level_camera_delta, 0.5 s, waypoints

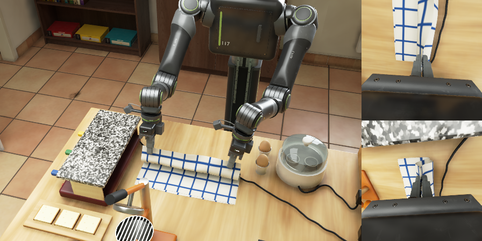R -120 1027 1023, -6 97 -22, 26 22 94, 3. L 161 1026 952, -22 97 -7, 25 12 96, 3. Camera 2025, -1 66 75, 100 1 0

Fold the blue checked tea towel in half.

R491532468514500496497 L493532468504501501497
